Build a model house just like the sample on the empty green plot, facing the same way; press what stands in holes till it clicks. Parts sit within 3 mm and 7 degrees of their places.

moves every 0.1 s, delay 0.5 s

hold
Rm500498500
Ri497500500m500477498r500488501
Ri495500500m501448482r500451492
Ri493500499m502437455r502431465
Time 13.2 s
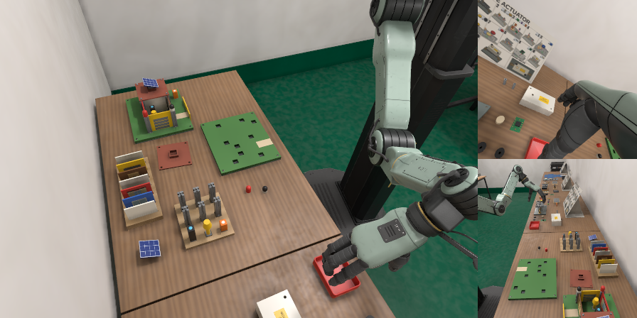C549 R566666312500600500401500483115t519487648i527625649m505626650r484626645e603656392

Rm502456451r503443438
Rm502482467r504475447
Rm501496487
Rm500499493r500500492
Rm500500494
hold
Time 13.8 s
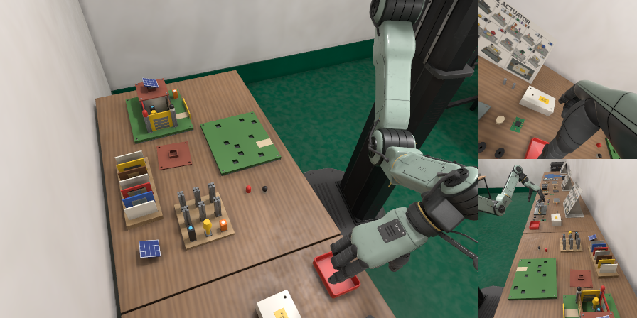C549 R566666312500600500401500483086t519487647i521622649m506561616r484561621e603656392

hold
Re500498502
hold
Re500496503
R500501501e500496504
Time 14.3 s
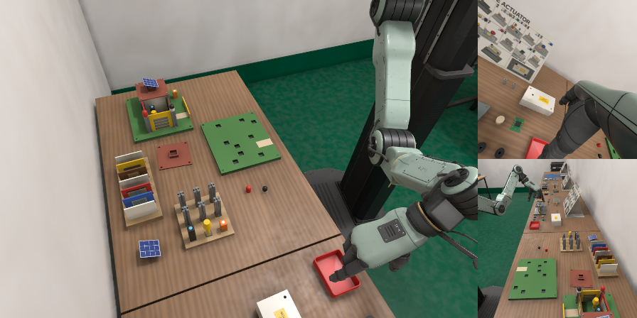C549 R566666312500600500401500483081t520487647i520621650m508553590r487548580e603656392

Re500494505
Re500494505
R500500500e501492505
Re501492505
Re501491506
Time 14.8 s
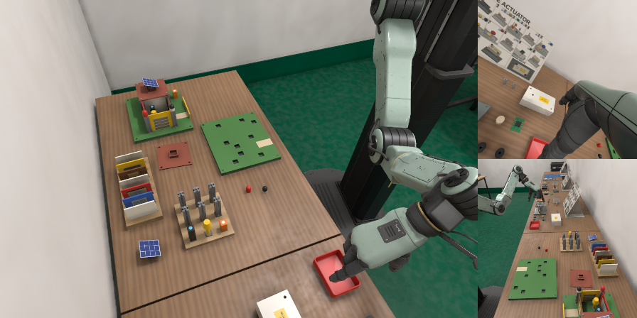C549 R566666312500600500401500483081t520487647i520621650m508553590r487548580e603655393

Re501490506
R500500500e501489506
Re501489507
Re501488507
Re501487506
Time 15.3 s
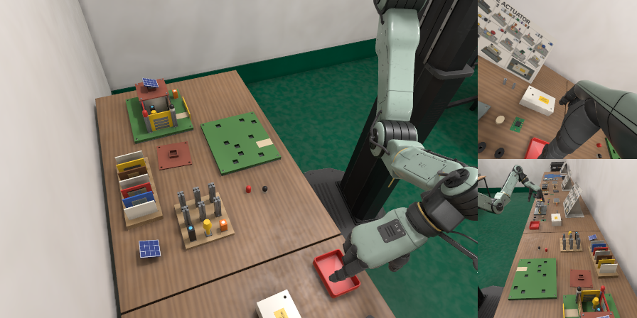C549 R566666312500600500401500483081t520487647i520621650m508553590r487548580e603650396

Re501487506
Re501487506
Re501487506
Re501487506
Re501486506
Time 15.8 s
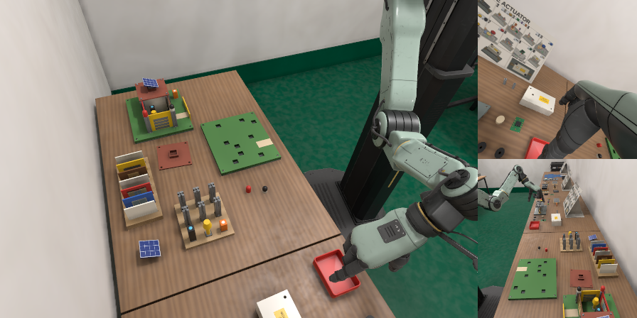C549 R566666312500600500401500483081t520487647i520621650m508553590r487548580e604643399

Re501485505
Re500485505
Re500485505
Re500484505
Re500484505
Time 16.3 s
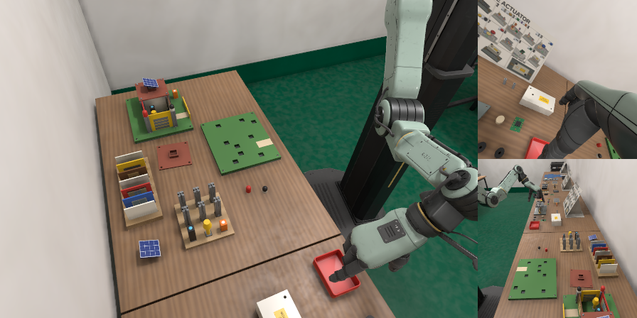C549 R566666312500600500401500483081t520487647i520621650m508553590r487548580e604636402

Re500484504
Re500484504
Re500483503
Re500483503
Re500483503
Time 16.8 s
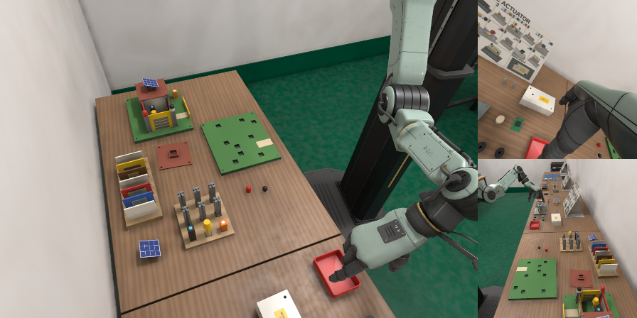C549 R566666312500600500401500483081t520487647i520621650m508553590r487548580e604627405

R500499500e500485502
Re500488502
Re500490501
Re500491501
R500498500
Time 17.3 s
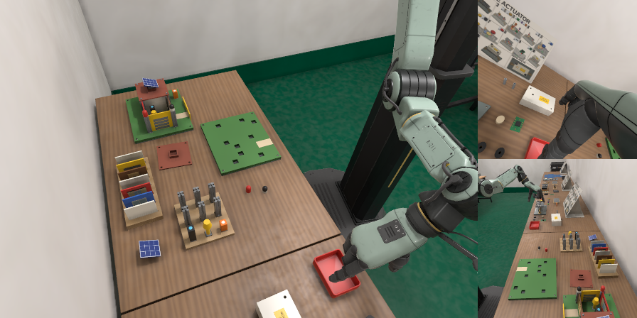C549 R566666312500600500401500483081t520487647i520621650m508553590r487548580e605617406

Re500495501
hold
hold
hold
hold
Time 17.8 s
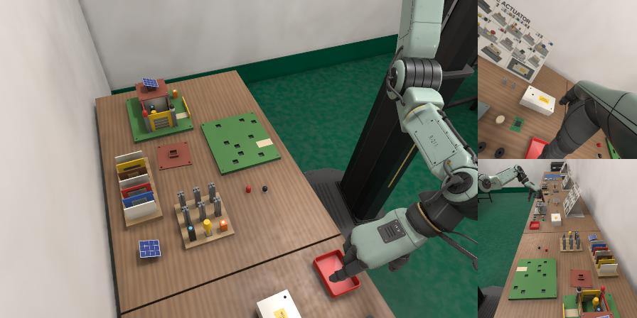C549 R566666312500600500401500483081t520487647i520621650m508553590r487548580e605612407

hold
R499500501
hold
B500500502
R499499500
R498499501 B500500503
R497499501500501500500 B500500504
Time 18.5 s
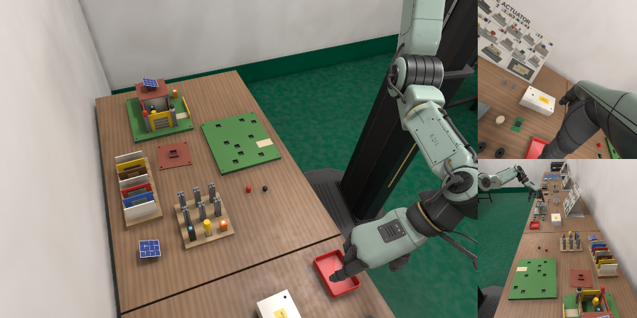C549 R566666312500600500401500483081t520487647i520621650m508553590r487548580e605611407

R497500501 B500500506
R496500502 B500500506
R495500502500501500500 B500500506
R494500503 B500500507
R493499503500501500500 B500500508
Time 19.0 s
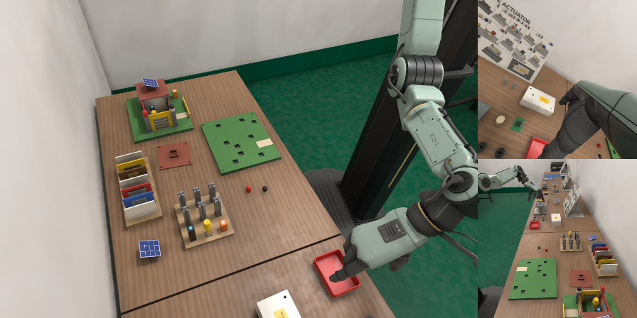C549 R567666312500600500401500483081t520487647i520621650m508553590r487548580e605611407

R492500503500502500500 B500500509
R491500504 B500500510
R490500504500501500500 B500500510
R489500505500502500500 B500500510
R488500505500502500500 B500500511
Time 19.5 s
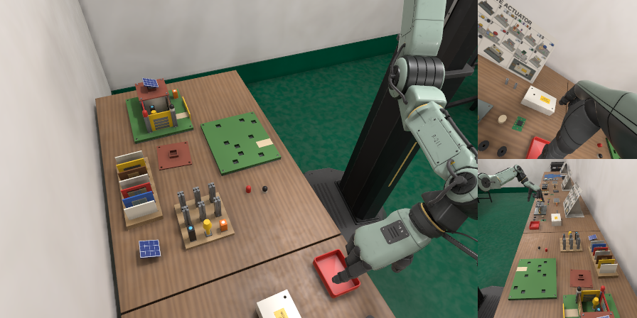C549 R568666311500600500402500482081t520487647i520621650m508553590r487548580e605611407

R488499505500502500500 B500500513
R487499505500503500500 B500500513
R486500505 B500500514
R485500505500502501500 B500500514
R484500506500503501500 B500500515
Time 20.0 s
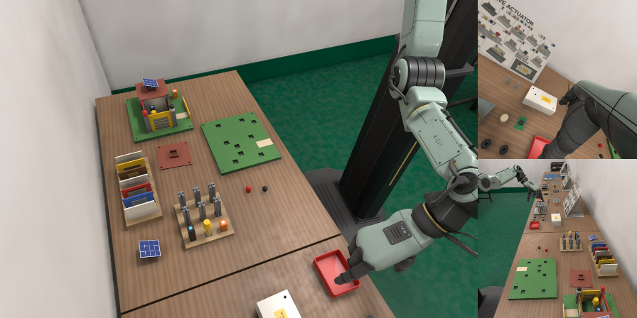C549 R569666311500600500402500482081t520487647i520621650m508553590r487548580e606612407

R483500506500503500500 B500500515
R483500506500503500500 B500500516
R482499507500503500500 B500500517
R482499507500503500500 B500500518
R482500507500503500500 B500500518
